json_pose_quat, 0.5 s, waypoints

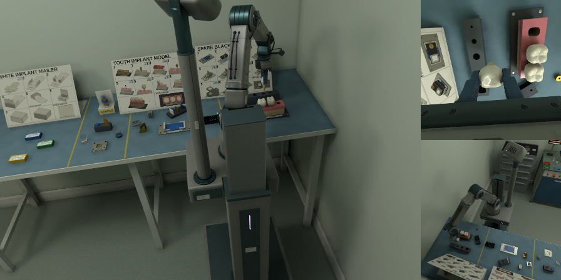R 523 -217 157, 0 0 -100, -100 -1 0, 36. Base. Camera -993 124 1032, 78 -1 -63, -9 -99 -10
{"arm": {"position": [0.523, -0.217, 0.157], "rotation": [0.001, 0.712, -0.702, 0.002], "gripper": 0.036}, "base": [0.000, 0.000, 0.000]}

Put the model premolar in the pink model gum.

{"arm": {"position": [0.431, -0.270, 0.152], "rotation": [0.002, 0.712, -0.702, 0.002], "gripper": 0.026}}
